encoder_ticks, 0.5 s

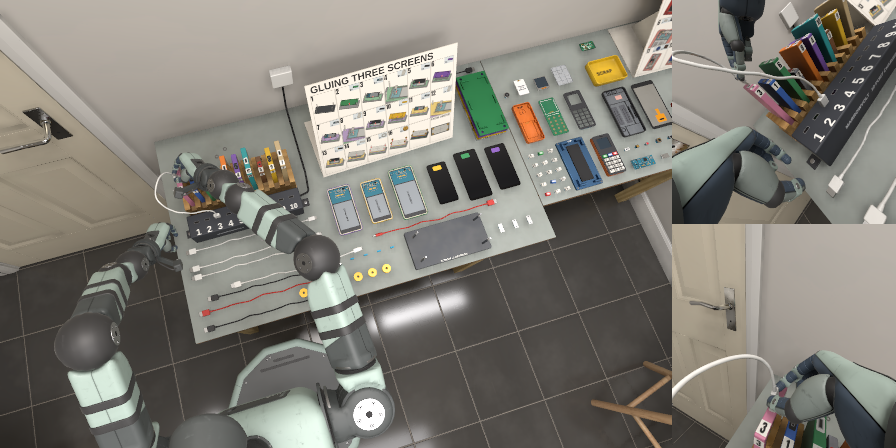R joints 107 2 50 54 12 -9 1, 704 79 192, 6 66 -75, 100 -1 7, 1, tips 12 31 104, 13 50 105, 6 38 52, -8 36 47. L joints 132 -4 -4 102 -18 6 -4, 570 141 93, -3 -13 -99, -98 21 0, 13, tips 12 -22 104, 13 -57 106, 5 -36 62, -8 -34 56. Torso joints 698. Base. Camera 200 -170 1253, 25 -9 -96, -28 -96 2
3267,2065,2614,2665,2183,1951,2062,1,12,31,104,13,50,105,6,38,52,-8,36,47,3550,2004,1999,3209,1841,2119,2008,13,12,-22,104,13,-57,106,5,-36,62,-8,-34,56,698,0,0,2048

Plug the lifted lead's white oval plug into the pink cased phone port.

3267,2063,2614,2664,2184,1950,2063,0,13,39,101,15,41,102,6,38,52,-9,36,47,3550,2005,1999,3209,1841,2119,2008,13,12,-22,104,12,-57,106,5,-36,63,-8,-34,55,698,0,0,2048
